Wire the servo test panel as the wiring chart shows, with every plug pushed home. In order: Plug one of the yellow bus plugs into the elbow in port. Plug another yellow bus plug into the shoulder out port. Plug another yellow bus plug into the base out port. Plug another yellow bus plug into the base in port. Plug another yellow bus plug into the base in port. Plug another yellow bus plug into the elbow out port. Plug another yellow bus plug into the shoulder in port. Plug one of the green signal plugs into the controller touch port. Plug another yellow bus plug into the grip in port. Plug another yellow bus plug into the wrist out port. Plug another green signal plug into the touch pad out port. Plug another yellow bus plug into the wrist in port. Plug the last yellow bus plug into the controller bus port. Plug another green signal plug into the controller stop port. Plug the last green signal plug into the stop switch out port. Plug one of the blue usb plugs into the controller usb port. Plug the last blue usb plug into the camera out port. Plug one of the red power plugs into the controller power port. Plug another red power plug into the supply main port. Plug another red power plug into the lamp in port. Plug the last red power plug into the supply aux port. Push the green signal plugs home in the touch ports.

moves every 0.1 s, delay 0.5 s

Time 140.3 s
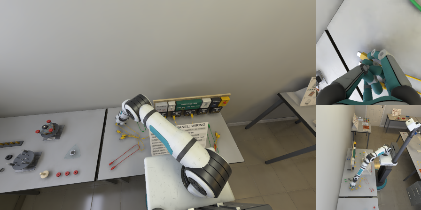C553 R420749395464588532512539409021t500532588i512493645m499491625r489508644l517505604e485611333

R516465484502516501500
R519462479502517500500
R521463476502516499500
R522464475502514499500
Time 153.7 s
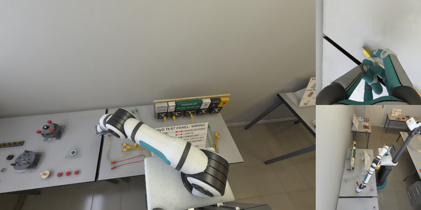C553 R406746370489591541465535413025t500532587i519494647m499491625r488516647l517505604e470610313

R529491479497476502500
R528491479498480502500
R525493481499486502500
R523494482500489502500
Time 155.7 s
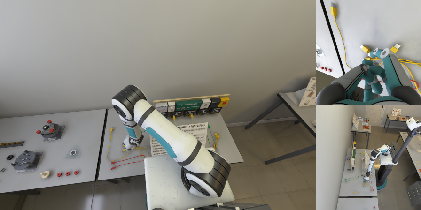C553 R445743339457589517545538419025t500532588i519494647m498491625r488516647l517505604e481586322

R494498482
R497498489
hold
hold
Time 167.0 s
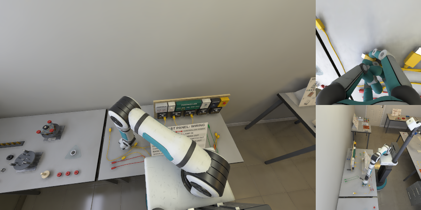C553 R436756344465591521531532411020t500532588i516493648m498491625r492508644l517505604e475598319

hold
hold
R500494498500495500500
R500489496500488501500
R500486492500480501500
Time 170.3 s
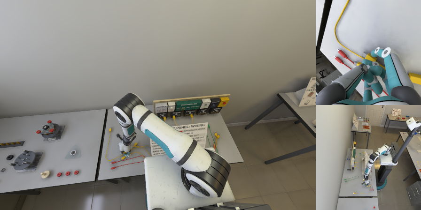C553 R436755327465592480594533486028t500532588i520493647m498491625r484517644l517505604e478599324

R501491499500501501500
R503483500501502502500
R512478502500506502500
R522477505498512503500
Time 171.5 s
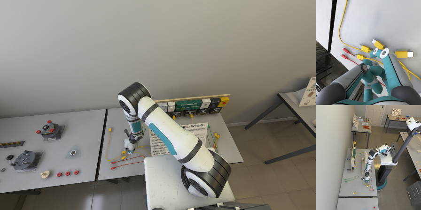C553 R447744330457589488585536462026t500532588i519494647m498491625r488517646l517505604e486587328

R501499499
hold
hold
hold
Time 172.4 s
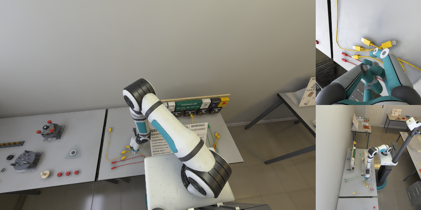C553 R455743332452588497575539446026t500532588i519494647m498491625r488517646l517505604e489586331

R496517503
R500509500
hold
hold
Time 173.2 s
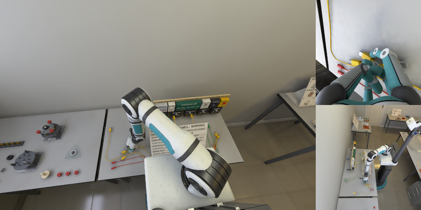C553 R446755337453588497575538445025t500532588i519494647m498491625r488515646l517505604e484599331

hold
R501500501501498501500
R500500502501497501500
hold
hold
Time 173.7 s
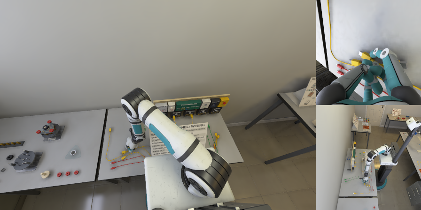C553 R446755337453588497575538445025t500532588i519494647m498491625r488515646l517505604e484599331

hold
hold
hold
Ri486505495r509490496
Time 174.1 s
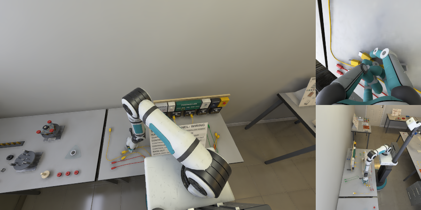C553 R445756338453588496576539447025t500532589i519494647m498491625r488515646l517505604e485599331

Ri483506491r511487492
Ri483506491r511487492
Ri481507487r513486488
Ri482509487r514487488
hold
Ri484510488
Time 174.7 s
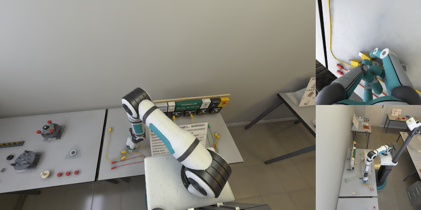C553 R445756338453588496576539447024t500532588i517494646m498491625r489514646l517505604e485599331

hold
hold
R501491499500501500500
R501481499500503499500
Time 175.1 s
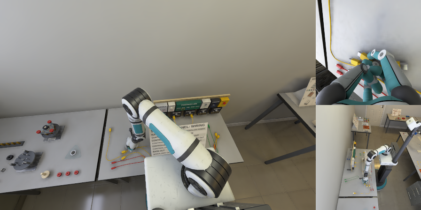C553 R445756338453588496576539448021t500532588i511493645m498491625r489509645l517505604e485599331

R502471500501507497500
R505465501501512494500
R512462504500516492500
R519462508500518491500
R526469517499520490500
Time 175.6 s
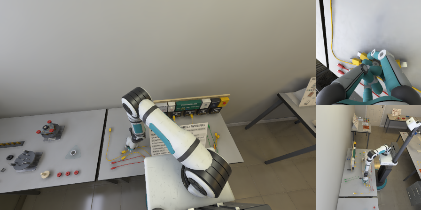C553 R446753338453588497575539446022t500532588i511493644m498491625r489509645l517505604e485598331

R530476525499522490500
R531483531498523491500
R530487533498523492500
R528489537499523494500
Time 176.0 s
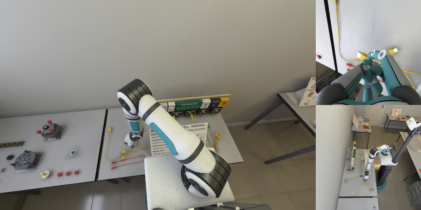C553 R449738340462592506567532433021t500532588i511493644m498491625r489509645l517505604e486582326

R524490538499521497500
R519492530499516499500
R516495520500511499500
R513496516500508500500
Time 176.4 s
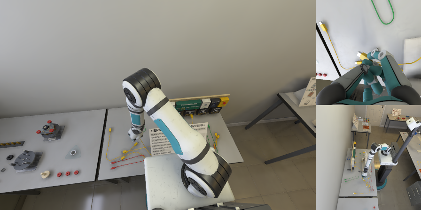C553 R462729352478596514545523413021t500532588i511493644m498491625r489509645l517505604e493570325

R513496514500508500500
R519496514500510501500
R529497514499513501500
R538497515500517502500
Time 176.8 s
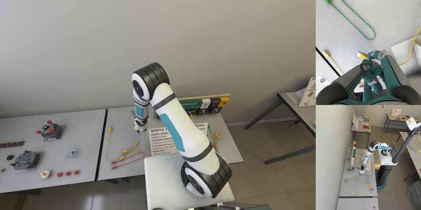C553 R472726365486598517520520404022t500532589i511493644m498491625r489509645l517505603e500568329

R542497516501519504500
R543499517504520505500
R542501520507521505500
R542506522508520504500
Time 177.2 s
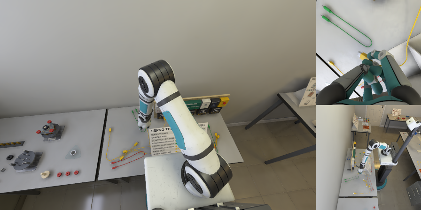C553 R479725371488597518506519402021t500532588i511493644m498491625r489509645l517505604e505568332

R538513521510518504500
R531520517510516502500
R520525510508511501500
R509526504506506500500
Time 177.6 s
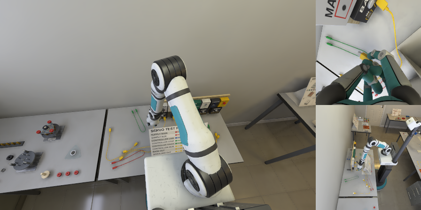C553 R496725378487596525476521405022t500532588i511493644m498491625r489509645l517505604e515567337

R503522500504503499500
R501514499
R501506499
hold
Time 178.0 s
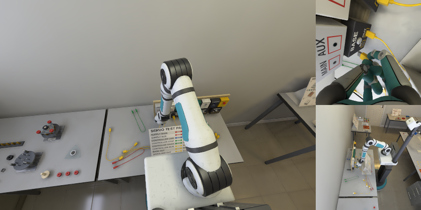C553 R511732387491591540452531418021t500532587i511493644m498491625r489509645l517505604e522573344

hold
hold
hold
hold
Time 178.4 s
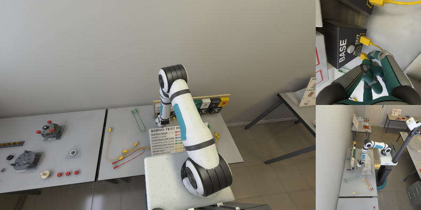C553 R512740388493589544449535421022t500532588i511493644m498491625r489509645l517505604e521583349

hold
R501502499502500501500
R501504499504501501500
R501504499505501501500
R501504500505500501500
R501504500504500501500
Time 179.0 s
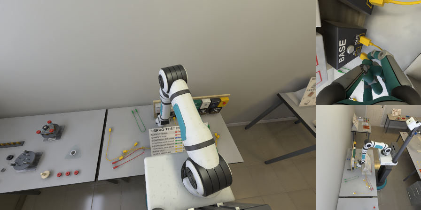C553 R512740388493589544449535421021t500532588i511493644m498491625r489509645l517505604e521583349

R501502500
R501500500501500500500
R501500501
R500499502
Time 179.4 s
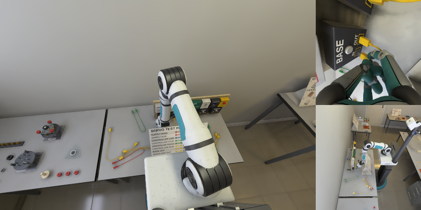C553 R512742389493587549448539424022t500532588i511493644m498491625r489509645l517505604e520586350

R500499502
R501499502
R501499502
hold
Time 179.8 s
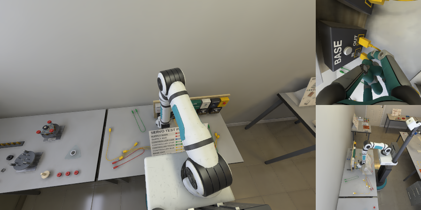C553 R512743389492585552448541425021t500532587i511493644m498491625r489509645l517505604e519588350

R501498502
R501498503
R501499503
hold
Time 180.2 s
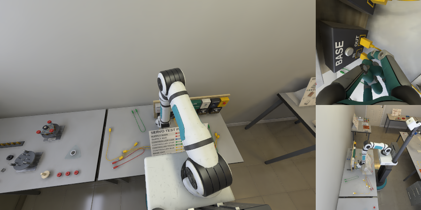C553 R512743390492585552448541425022t500532588i511493644m498491625r489509645l517505604e520588350

hold
hold
hold
hold
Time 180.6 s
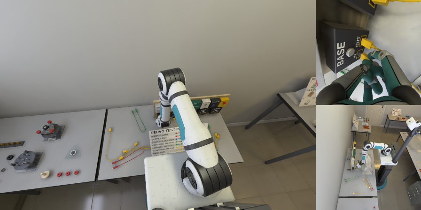C553 R512743391492585551448541425021t500532587i512494644m498491625r490510645l517505604e520588351

R500500502
R500500503
R500500504
R500499504
R500498504
R500497505
R500497505
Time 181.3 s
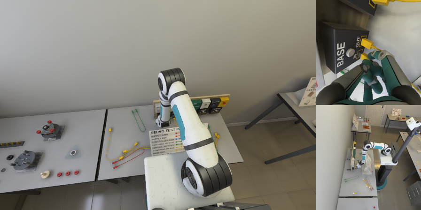C553 R512743391492586551448540425022t500532588i512494645m498491625r490510645l517505603e520588351

R500498506
R500498506
R500498507
R500498507
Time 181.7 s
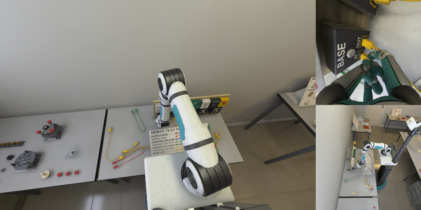C553 R512744392492586551448540425021t500532587i512495645m498491625r490511645l517505604e520589351

R500498508
R500498509
R500498509
hold
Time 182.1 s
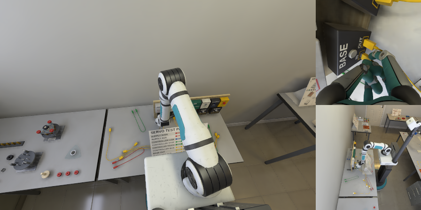C553 R511743393492586551448540425022t500532588i513496645m498491625r491512645l517505604e520588351

hold
hold
hold
hold
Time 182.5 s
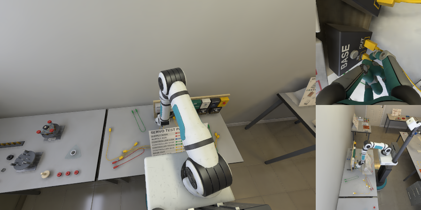C553 R511743394493586551448540425022t500532587i515498645m498491625r493514645l517505604e520588351

R499498508
R499498509
R500498509
R501498510
hold
R500498508
hold
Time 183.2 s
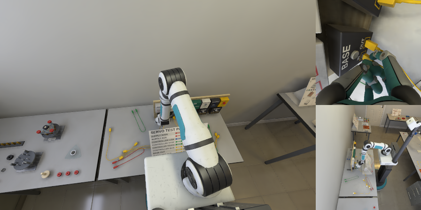C553 R511743394493586551448540425023t500532588i515498645m498491625r493514645l517505603e520588351

hold
hold
hold
hold
R501499503
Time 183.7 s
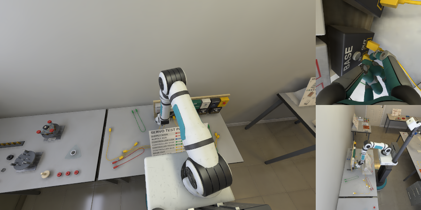C553 R511743395493586551448540425023t500532588i515499645m498491625r493515645l517505604e521588351

R501499499
R501500497
R501500496
R501499497
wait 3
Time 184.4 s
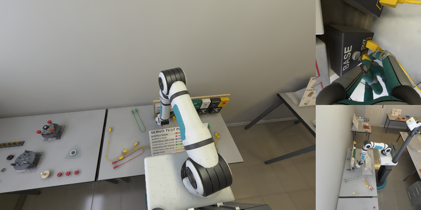C553 R511743395492586551448540425022t500532587i514497645m498491625r492513645l517505604e521588351

hold
Ri510497500r494508500
hold
Rr494508499
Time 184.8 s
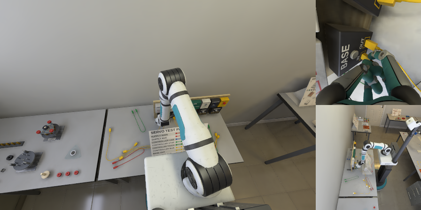C553 R511743393492585552448541425022t500532588i512495644m498491625r490511645l517505603e520588351

Ri510497499r496506500
Ri510495499r500500501
Rr502498501
Ri505495503
Ri498497504r502498500
Ri489499501
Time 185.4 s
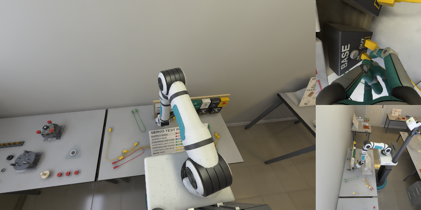C553 R511743393492585552448541425027t500532588i519493644m498491625r486517644l517505604e520588351

Ri489499501
Ri489499500r500499500
Ri493500501
R501497499i500500501
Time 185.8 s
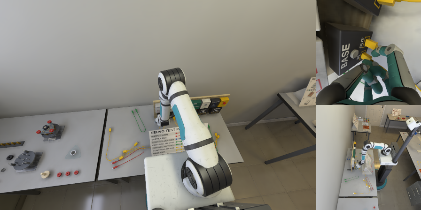C553 R511743393493585552448541425027t500532588i525491641m498491625r486517645l517505603e520588351

R501489497i508502501
R500480493500501499500i512503500
R494472486497503498500i508501500r501500500
R486470479493505497500i502500501r501501501
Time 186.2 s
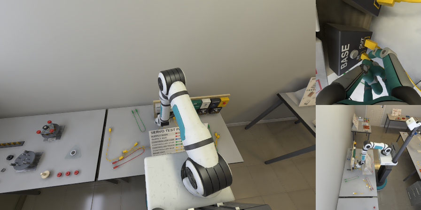C553 R511743393493585552448541425026t500532587i514492644m498491625r487516645l517505604e520588351

R476476472489506498500i498500502
R468486466486506500500
R461494467487506502500r501500501
R457499470489506504500
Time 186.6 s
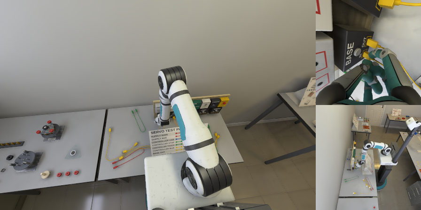C553 R511739392493585552447541425026t500532588i518493645m498491625r486516645l517505604e520584349

R453502474493504504500
R451503477
R459506469500498499500
R468509460502496496500
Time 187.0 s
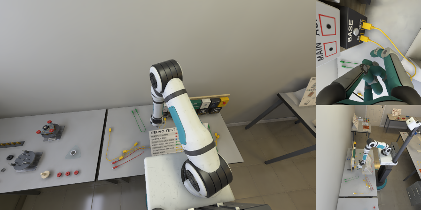C553 R502729381499592539442531425026t500532587i520493646m498491625r487517646l517505604e512571339

R469506460506497495500
R467502464509500496500
R473499463510505496500
R481499461509511496500
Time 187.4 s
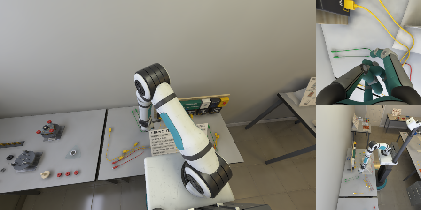C553 R481730369498596529437521426026t500532588i520494646m498491625r488517647l517505604e499571330

R480504465507518499500
R476510472505523502500
R481516481502525503500
R489519490500525504500
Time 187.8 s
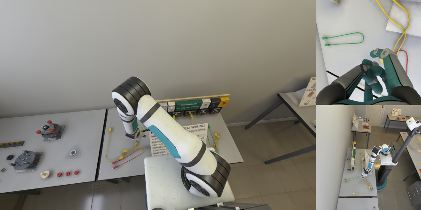C553 R466733353503593537441531426026t500532587i519494646m498491625r488517647l517505604e483575317

R497518498499522503500
R501515502499516502500
R502508503499508501500
hold
